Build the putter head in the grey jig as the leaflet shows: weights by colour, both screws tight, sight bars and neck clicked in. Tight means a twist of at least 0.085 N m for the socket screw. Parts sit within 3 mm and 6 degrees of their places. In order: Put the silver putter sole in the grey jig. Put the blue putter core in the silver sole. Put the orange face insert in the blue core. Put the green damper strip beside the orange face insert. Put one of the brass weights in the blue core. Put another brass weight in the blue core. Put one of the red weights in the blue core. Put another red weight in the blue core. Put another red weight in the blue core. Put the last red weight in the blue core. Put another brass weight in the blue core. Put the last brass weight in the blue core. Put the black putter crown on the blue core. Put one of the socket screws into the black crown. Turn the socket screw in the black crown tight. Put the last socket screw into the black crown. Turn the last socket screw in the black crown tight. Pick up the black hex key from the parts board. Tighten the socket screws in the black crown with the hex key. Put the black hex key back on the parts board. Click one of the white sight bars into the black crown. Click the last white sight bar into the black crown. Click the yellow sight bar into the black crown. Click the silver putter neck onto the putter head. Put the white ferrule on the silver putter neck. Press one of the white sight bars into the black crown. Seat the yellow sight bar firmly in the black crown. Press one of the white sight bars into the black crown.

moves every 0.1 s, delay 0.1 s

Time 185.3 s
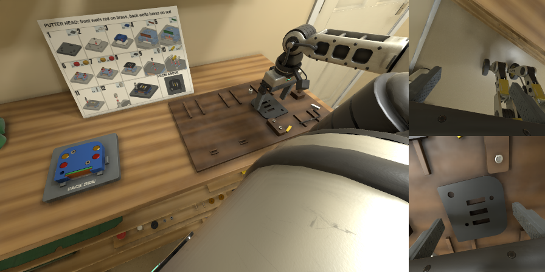C552 R557602364497600506412500453110e601535304 L390555215500600500577500564110e394525148 E456551

R500508500
hold
R500500500
R500500500500500500460
R500500500500500500460
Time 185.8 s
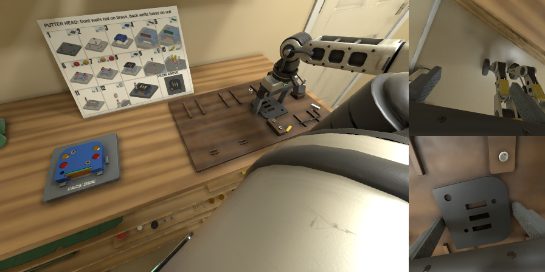C552 R557605364497600506412501453110e600535304 L390555215500600500577500564110e394525148 E456551

R500500500500500500460
R500500500500500500490
R500499500500500500490
R500495500500500500490
R500491500
hold
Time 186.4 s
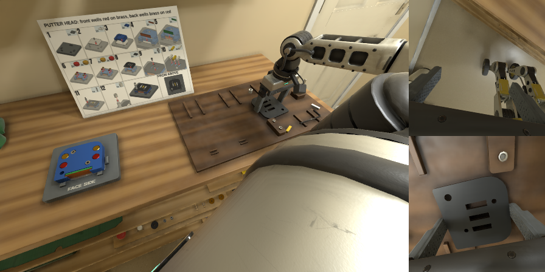C552 R557603364497600506412501453100e601535304 L390555215500600500577500564110e394525148 E456551

R500498500
hold
hold
R500494500500501500500
R498488500500504500500
R493481497500508500500
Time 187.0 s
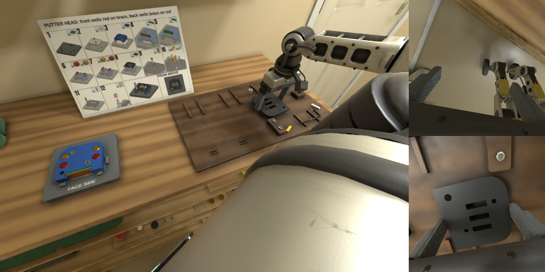C552 R557601364497600507411500454100e601535304 L390555215500600500577500564110e394525148 E456551

R485477494499511500500e498502503
R472483488499513500500e495502508
R460491483499515500500
R454497480499516500500
R452500480499515501500
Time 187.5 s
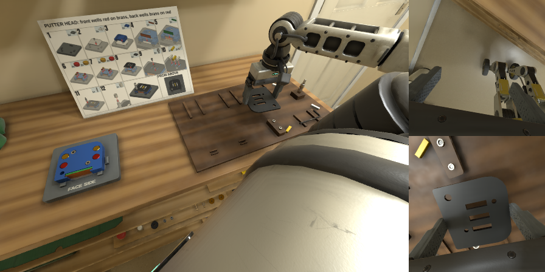C552 R543593358499600506403500477100e599535307 L390556215500600500577500564110e394525148 E456551

R451500480499515501500
R451500480499515501500
R451500481499515501500
R452500481499515501500
R452500481499516501500
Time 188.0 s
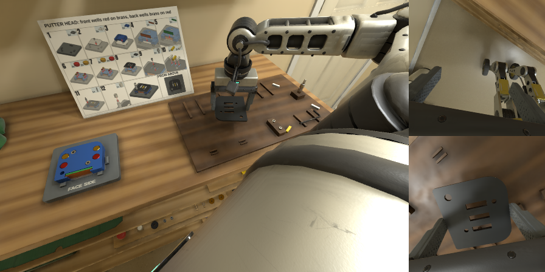C552 R516593347500600505400499505100e586530322 L390556215500600500577500564110e394525148 E456551

R452499480499516501500e459490526
R452499479499515501500e457488524
R452499480500515501500
R452500480499515500500
R452500480499515500500
